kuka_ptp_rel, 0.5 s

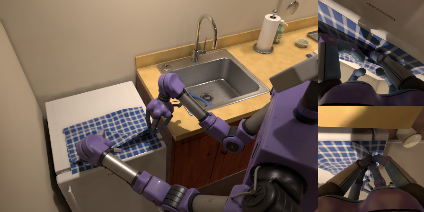R joints 19 -7 106 78 -154 -24, 573 -133 926, 14 33 -93, -15 94 30, 0, tips 0 -11 184, 11 4 181, -2 7 182, -12 -6 182. L joints 36 -7 66 55 -104 -25, 745 66 870, 24 -48 -85, -39 75 -53, 15, tips 0 0 179, 34 0 132, 0 -35 132, -34 0 132. Camera 152 626 1935, 33 -64 -70, -89 -46 0

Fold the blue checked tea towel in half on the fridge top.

L: PTP_REL {A1 1.44, A2 1.03, A3 -2.02, A4 -1.31, A5 1.99, A6 1.29}
L: GRIP(15.3)
